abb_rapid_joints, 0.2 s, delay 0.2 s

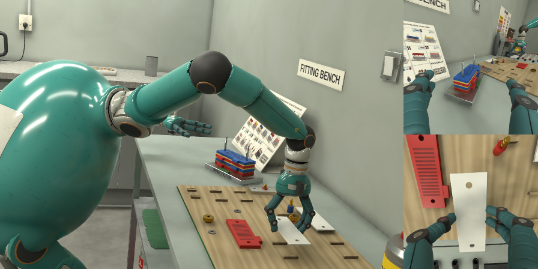R joints 76 134 -86 103 119 -57 17, 279 -626 73, 0 -1 -100, 82 -57 1, 51, tips 0 -35 145, 12 34 147, -12 34 147. L joints 92 59 -77 80 9 39 157, 621 19 129, 18 -98 -9, -98 -18 0, 126, tips 0 75 145, 12 -74 147, -12 -74 147. Torso joints 368. Base. Camera -782 -1230 583, 73 64 -24, 67 -73 11
T_ROB_R: MoveAbsJ [75.5,133.7,-86.0,103.4,119.0,-57.2,16.6], vmax, fine, tool0;
T_ROB_R: g_MoveTo 51.3;
T_ROB_R: Set_thumb [0.0,-34.5,145.4];
T_ROB_R: Set_index [11.5,34.0,146.7];
T_ROB_R: Set_middle [-11.5,33.8,146.8];
T_ROB_L: MoveAbsJ [92.0,59.0,-77.3,79.8,9.0,38.8,157.1], vmax, fine, tool0;
T_ROB_L: g_MoveTo 126.1;
T_ROB_L: Set_thumb [0.0,75.1,145.5];
T_ROB_L: Set_index [11.5,-74.1,146.5];
T_ROB_L: Set_middle [-11.5,-74.1,146.5];
Set_torso [368.4];
Set_base [0.0,0.0,0.0];

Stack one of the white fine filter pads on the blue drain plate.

T_ROB_R: MoveAbsJ [75.4,133.4,-79.9,106.7,117.6,-60.6,21.0], vmax, fine, tool0;
T_ROB_R: g_MoveTo 36.5;
T_ROB_R: Set_thumb [0.0,-24.8,143.8];
T_ROB_R: Set_index [11.5,25.5,145.6];
T_ROB_R: Set_middle [-11.5,25.4,145.7];
T_ROB_L: MoveAbsJ [92.0,59.1,-77.3,79.8,9.0,38.8,157.1], vmax, fine, tool0;
Set_base [0.1,-0.1,0.0];
